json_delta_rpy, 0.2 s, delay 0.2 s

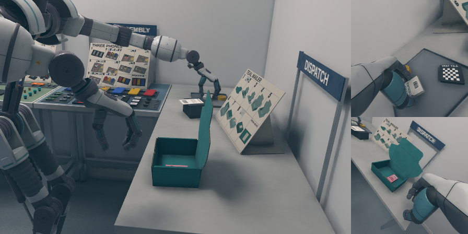R 483 -493 1050, 0 0 -100, 95 32 0, 36, tips 21 30 153, 30 86 154, 6 86 154. L 811 613 878, 0 0 -100, -99 17 0, 49, tips 21 -23 153, 30 -91 154, 6 -92 154. Base. Camera 672 -1303 1447, -3 93 -36, 100 5 4

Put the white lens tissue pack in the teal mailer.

{"left": {"position": {"x": 0.2, "y": -0.2, "z": 38.1}, "rotation": {"roll": 0.0, "pitch": 0.0, "yaw": -1.5}, "grip": 0.29}}
